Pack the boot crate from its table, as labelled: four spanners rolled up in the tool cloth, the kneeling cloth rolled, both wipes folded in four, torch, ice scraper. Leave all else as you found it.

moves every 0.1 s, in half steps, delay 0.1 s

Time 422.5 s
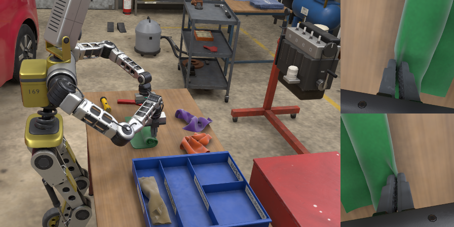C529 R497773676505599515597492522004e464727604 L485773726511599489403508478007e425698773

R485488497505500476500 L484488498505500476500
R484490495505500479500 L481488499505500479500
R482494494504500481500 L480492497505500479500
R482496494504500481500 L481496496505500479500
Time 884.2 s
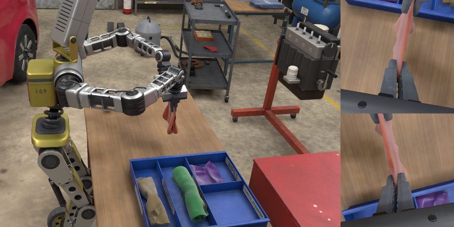C529 R518723654504596528597489522004e476676579 L513723677520588457403511477005e450671750

hold
hold
B499500503
B496500509
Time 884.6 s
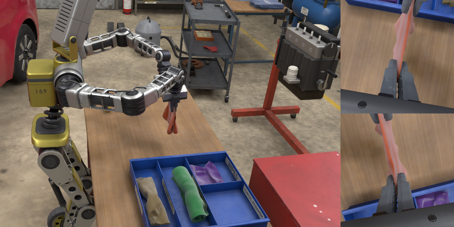C529 R518723654504596528597489522004e476676579 L513723677520588457403511477005e450671750

B492500517
B489500525
R499500502 B486500533
L500500503 B483499540
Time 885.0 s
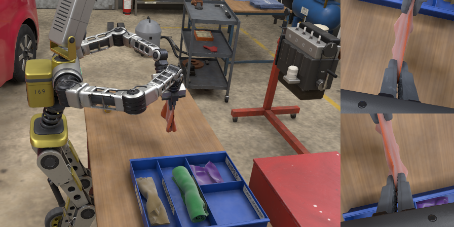C529 R516723660503596528596490526004e477676583 L510723682522588458404511473005e443671753

B480499547
B477499554
R500498500 L499498502 B474499560
B472498565
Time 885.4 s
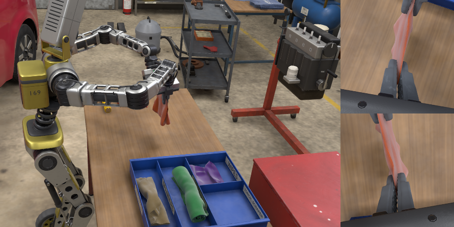C529 R507723675499596528592490539004e479676594 L498723697527588461409511460005e422671757

L497500500 B471498569
L497500500 B469498574
R500500500 L499500502 B467498578
B465497581
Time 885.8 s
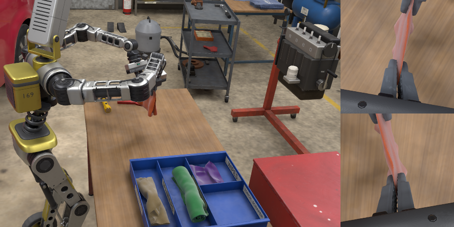C529 R490723696494596527582490556004e479676611 L477723715535588467419511443005e390671760

B465497582
B464497584
R500500500 B464497585
B464497585
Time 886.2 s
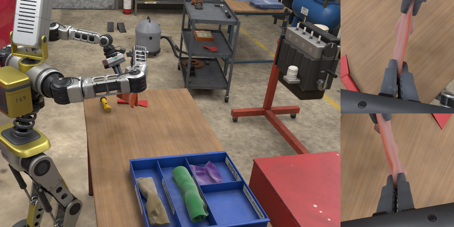C529 R464723716487596525566490575004e474676630 L447723731542588477435511425005e352671753

B464497584
B465498582
B466498580
B468498577
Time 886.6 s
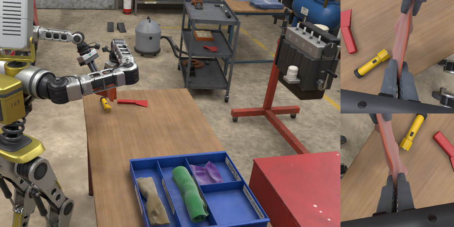C529 R433723729482596521545490589004e464676649 L413723739546588488456511411005e316671737

B469497574
R503500500 B470498569
B472498564
B475499558
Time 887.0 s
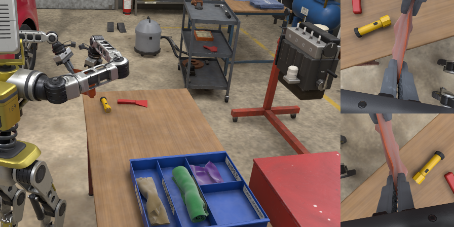C529 R405723734478596516525490596004e453676662 L383723739548588498476511403004e289671716

R503500500 B478499553
B481499546
B484499539
R503500500 L502500501 B487500531
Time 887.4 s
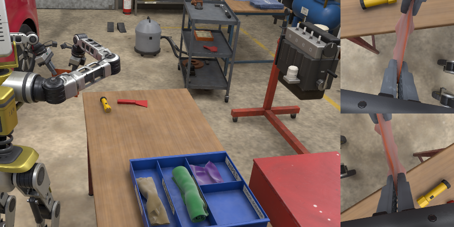C529 R384723733475596513509489599004e443676670 L361723735548588506492511401004e272671697

B490500524
R503500500 B493500516
L503500500 B496500508
R504500501 B498500500
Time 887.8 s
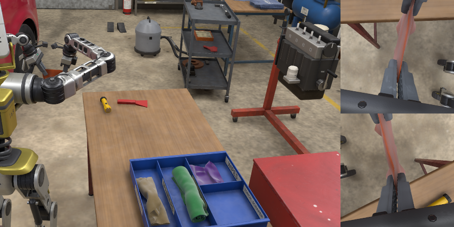C529 R374723731474596511501489599004e438676673 L351723732547588509500511401004e265671687

B499500492
B497500484
B495500476
B493500468
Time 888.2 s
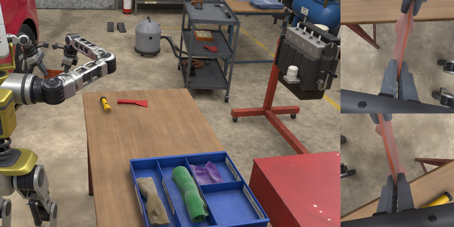C529 R377723730474596511503489599004e439676670 L354723731547588508498511401004e267671688

B491501461
R503500500 L500500500 B490501454
R502500497500500500500 B489501447
L501500498 B487500440
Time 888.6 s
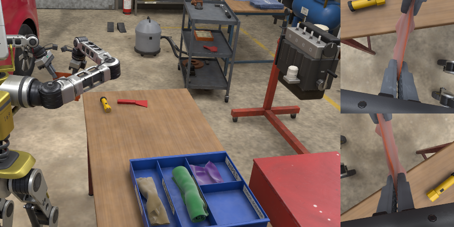C529 R391723721476596514514489598004e446676655 L368723725548588503487511401004e277671691

B486500435
B485501430
B484501426
L499500502500502500500 B484501422
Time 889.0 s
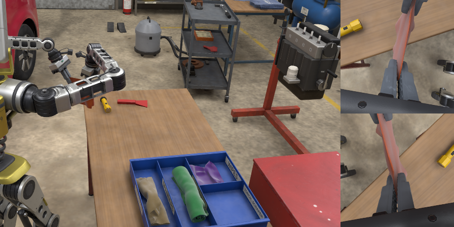C529 R412723703479596518533489594004e453676627 L390723710547588494469511406004e295671695

L500498500 B483501419
R503500500 B483502417
B482502416
B482502415
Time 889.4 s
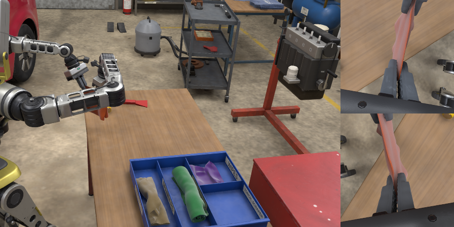C529 R433723675484596523554489584004e455676591 L414723687544588483446510416004e317671695

L500500500 B482501415
B483501417
B483501419
B483501421
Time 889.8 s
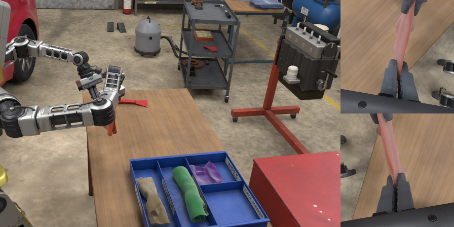C529 R447723641490596526573489567004e447676555 L432723658539588472427511432004e340671690

B484501424
B485501429
B486501434
L498500503 B487501439
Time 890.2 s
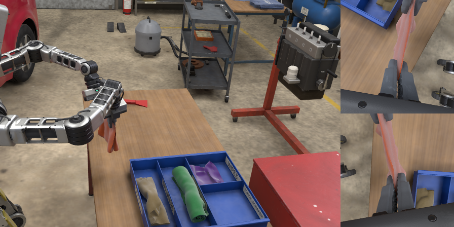C529 R452723608496596528586489549004e433676524 L441723628531588464414511450004e359671680

L498498503500500500500 B489501445
B490501452
R502500501 L500500503 B491500459
B493500466
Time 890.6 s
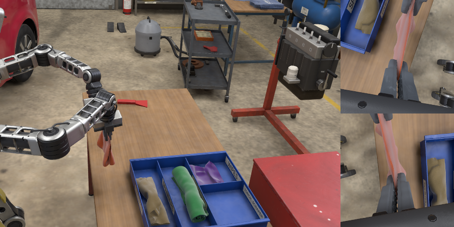C529 R451723584501596528593489534004e418676504 L443722606525588460407511465004e371671670

R500500500 B495500474
B496500482
R500500503 L499500504 B498500490
L499500504500500500500 B501500496
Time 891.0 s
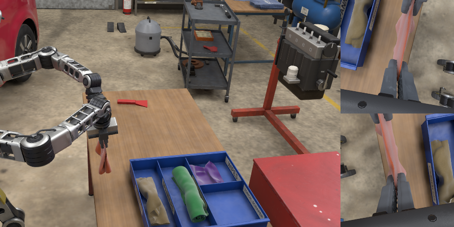C529 R449723572503596528596489526004e410676496 L443723595522588458404511473004e376671665

B509500500
B519500500
B530500500
B540500500
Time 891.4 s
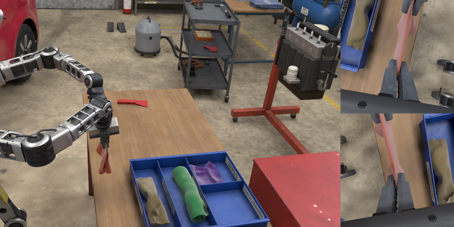C529 R452722573503596528596489526004e413676496 L446722595522588458404511473004e380671666

B549500500
B556500500
B562500500
B566500500
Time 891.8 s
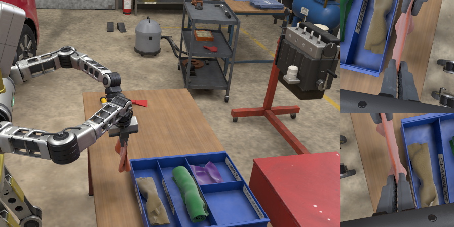C529 R471722578503596528596489526004e432676501 L465722600522588458404511473004e399671671

B568500500
L500500500 B568500501
B567500501
B564500500
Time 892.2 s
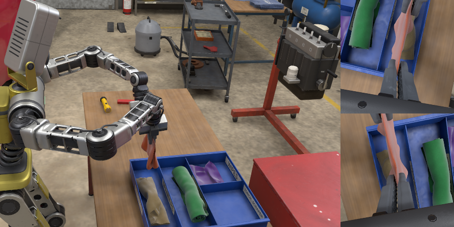C529 R499723586503596528596489526004e460676509 L493723608522588458404510473004e426671678

B559500500
B553500500
B545500500
B536500500
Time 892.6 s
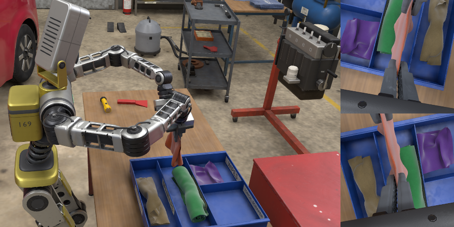C529 R524723593503596528596490526004e485676516 L518723615521588458404510473004e451671685

B526500500
B516500500
hold
hold
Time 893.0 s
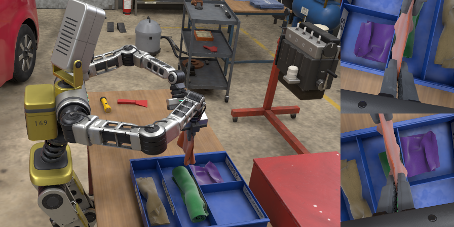C529 R536723596503596528596490526004e496676519 L530723618521588458404510473004e463671688

hold
hold
hold
R500500500
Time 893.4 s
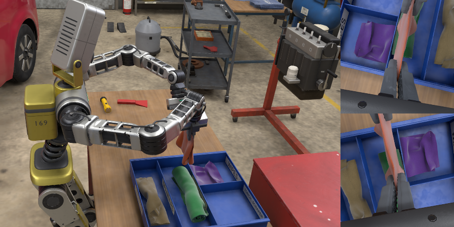C529 R535723596503596528596489526004e496676519 L529723618522588458404511473004e463671688

hold
hold
L500500500
hold
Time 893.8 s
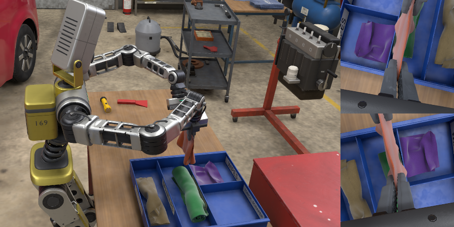C529 R535723596503596528596489526004e496676519 L530723618522588458404511473004e463671689

hold
hold
hold
R493482512500502500500 L495482511500502500500
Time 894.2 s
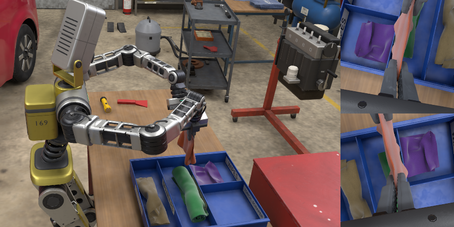C529 R535723596503596528596489526004e496676519 L530723618522588458404510473004e463671688

R489464525500504500500 L489464525502506501500
R485454531500506500500 L486456532502506501500
R486460529500506500515 L490460530502506501500
R491474518500504500510 L494474518503504500500
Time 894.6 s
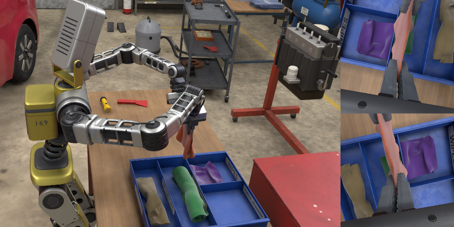C529 R533717600504596528597489524004e497673522 L528717622520588458404510475004e461669691

R497490508500500500509 L497490508
L499500502502502501500
R503500500500500500518 L499500504503500502500
R511494485498500499500 L491498518508500503500
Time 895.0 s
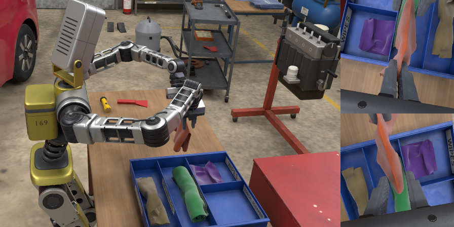C529 R532713602504596528597489523028e497671524 L527713625519589459403511477004e460668692

R521486471498500496510 L484496535511500505500
R526482465498502493500 L481496546511500508500e485484514
R526490467498502493504 L480496547513500509500e483482513
R529518477496502492500 L481498546512500507500e485486514
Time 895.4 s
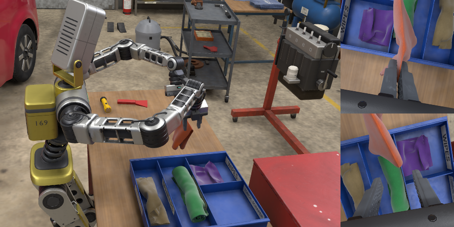C529 R536711598507596526597487522048e496671522 L525713631516592465403508478004e458666694

R532546491494502491504 L481500543511500505500
R533560499493502490500 L481500543510500507500
R534562500494502488503e506516509 L480500540510500507500
R533562499494502488500 L480498540511500505500
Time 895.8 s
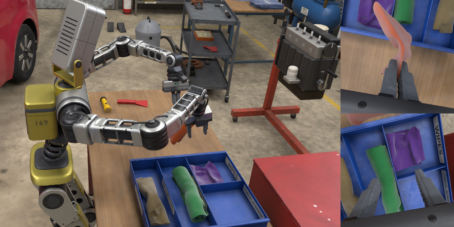C529 R543718595513597522596482521056e497673522 L521713641512595473403506478004e455663697

R531560498494502488504 L480500540511500505500
R529560501494502488500 L480500540510500507500
R530560502494502488504 L480500540510500507500e485488511
R530560502494502488500 L481498543511500505500
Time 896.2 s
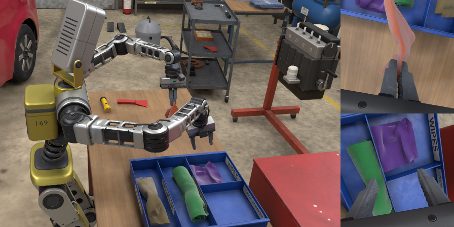C529 R549731594522596517594475521063e498678524 L517712650508598480403503478004e452663700

R530560500495502489503 L481498543511500505500
R531560498495502489500 L481500543510500507500
R530556497495502489500 L482498539508500506500
R518534499496502492500e503510512 L489498522505500504500
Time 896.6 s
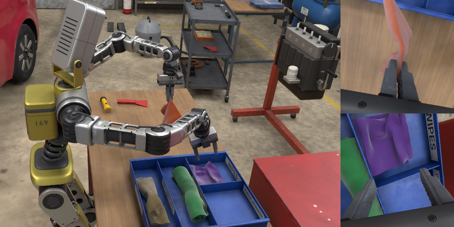C529 R556744594529595513592468521070e500683528 L513712659504599487403501477004e449661703

R506512499e501496506 L497500508
hold
R500500500
hold
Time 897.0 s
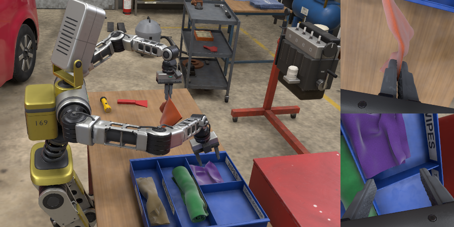C529 R558749594533594511592465521070e500684529 L511712662502599489403500477004e448661704

hold
hold
hold
R483484513507496508497 L503502500497500498500
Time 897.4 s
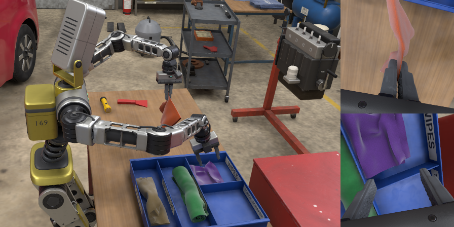C529 R558749594533594511592465521070e500684529 L511712662503599489403500477004e448661704

R467468525517494515490 L506504499492500497500
R460460528520494517496 L506506499489502495500
R458462526520494517500 L506506499489502495500
R460462528520494517497 L504504501489500495500
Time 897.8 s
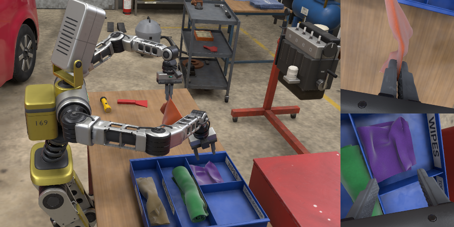C529 R553743598525595521593471521063e500683527 L512713662505599485403501478004e447662706

R460462528519494519493 L504504501489500495500
R461462529519492519500 L506504499489502495500
R462462532520494517500 L506504499489502495500
R458472536521496515500 L507504498488500496500
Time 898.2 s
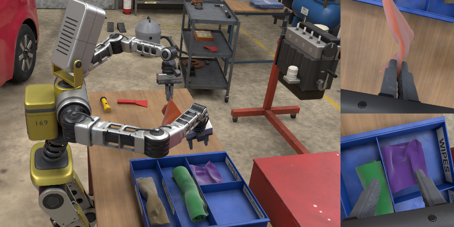C529 R545735604512593535595480522056e499683524 L513714662509597477403503478004e445665708

R455480541521496515500 L506504499486500495500
R455484541521496515500e500504500 L506504502486500495500
R455480541521498515497e500504500 L504504501488502493500e489510512
R456478540519498514500 L506504499488502493500
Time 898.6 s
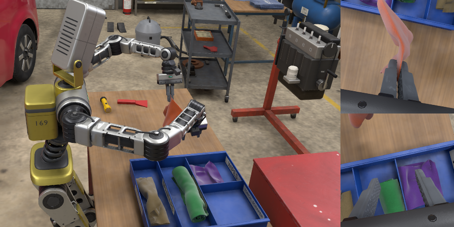C529 R535730613500587549597487522056e499684523 L515715661512594468403505477004e443668711

R456480540521498515500 L506504499486502495500
R458482541521498515500 L507504500486500495500
R460484540519498514500 L507504500488500493500
R474490525513498509500
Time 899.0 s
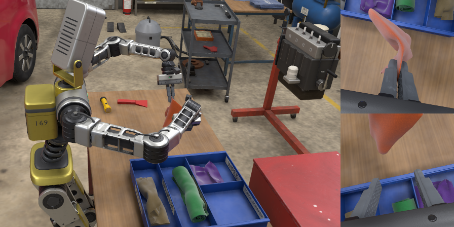C529 R526726621491578562597494522053e499687523 L516716661516590459403507477004e442671713

R488498509505498504503
R500500500 L500500500
R500500500500500500496
R500500500
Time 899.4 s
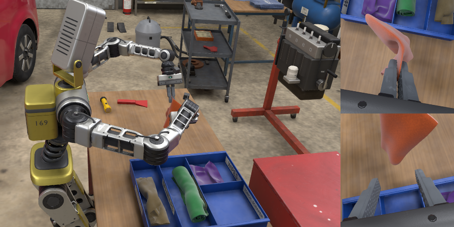C529 R523724625487574566597497523056e499689524 L517716661517588456403508477004e441672714

hold
hold
hold
hold
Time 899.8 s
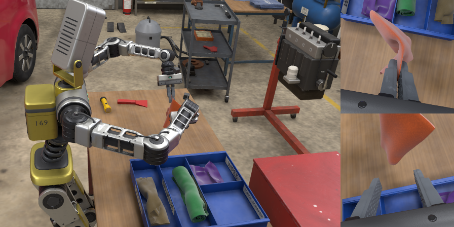C529 R523724625487574566597497523052e499689524 L516716661517588456403508477004e441672714

hold
hold
hold
hold
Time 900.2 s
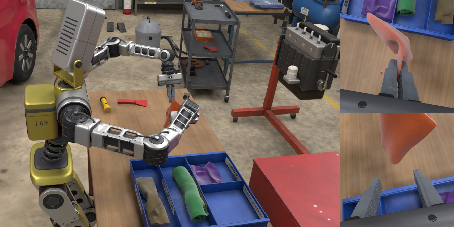C529 R523724625487574566597497522052e499689524 L516716661517588456403508477004e441672714

hold
hold
hold
hold
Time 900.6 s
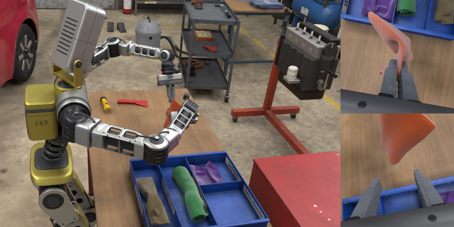C529 R523724625487574566597497522052e499689524 L516716661517588456403508477004e441672714

hold
hold
hold
hold
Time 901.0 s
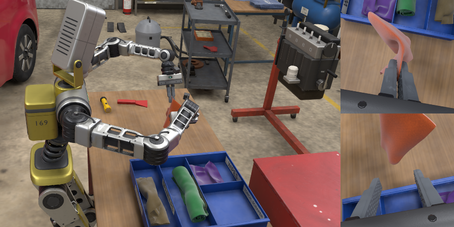C529 R523724625487574566597497522052e499689524 L516716661517588456403508477004e441672714

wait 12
L500500500499502502500
R500496500498500499500 L502500501499512502500
R500492500 L502500501500524500500
R500490500498500499500 L502500504500528500500
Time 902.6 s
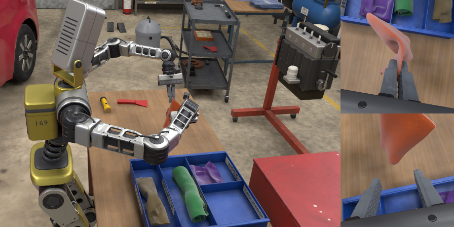C529 R523724625488575565597497522052e499689524 L517716662514588455402507483004e442672714

R500490500 L502500504500528500500
R500490500497500500500 L502500504500528500500
R500492500497500500500 L503498502500530500500e517498483
R500494500 L503500502500530500500
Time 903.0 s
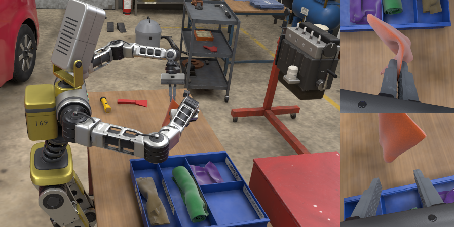C529 R523722625488576564597497523052e499687524 L517716662505588453400507504004e446674711

R500494500498500499500 L502500504500528500500
R499492502497500498500 L502500504500528500500
R499492502 L504498505500528500500
R498492499497500500500 L502500504500528500500
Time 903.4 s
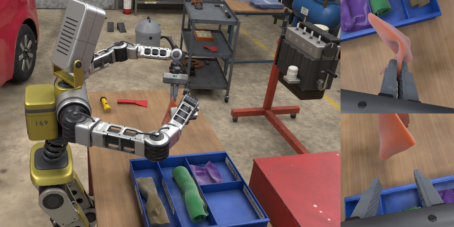C529 R523720625489577563597496522052e499686525 L518716663495588453403507525004e450674707

R498492499497502500500 L502500504500528500500
R499492502 L502500507501528498500
R499492502498500499500 L502500507501530498500
R500492500 L501500506500530500500
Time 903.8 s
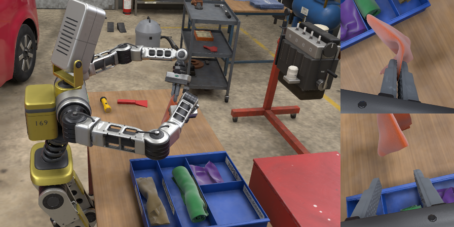C529 R523719625489578562598496522052e499685525 L518715664486588455411508544004e455675702

R500492500498500499500 L502500504500526500500
L500500503500516500500
hold
hold
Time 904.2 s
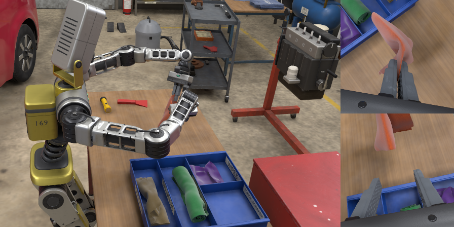C529 R523717625489578561598496522052e499684526 L518716665479588457418508557004e459675697

hold
hold
hold
hold
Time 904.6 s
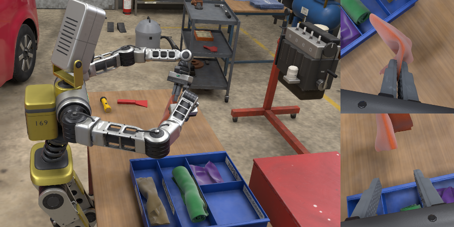C529 R523718625489578561598496522052e499684526 L518716665479588458418508557004e459676697

hold
hold
hold
hold
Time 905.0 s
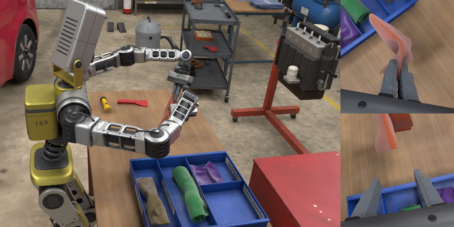C529 R523718625489578561598496522052e499684526 L518716665479588458418508557004e459675697

hold
hold
hold
R495498514502500501503e503492512
